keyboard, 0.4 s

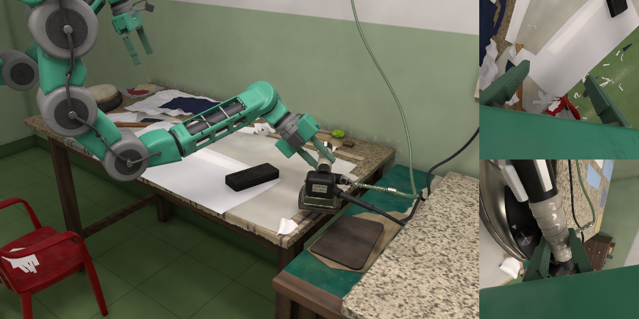R 230 525 1015, 70 64 -32, 63 -77 -15, 31. L -308 334 1424, 33 94 1, -14 6 -99, 104. Camera 1449, 0 44 90, 100 0 0

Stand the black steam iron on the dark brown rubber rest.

R> d54 f30 s44 e9 x31
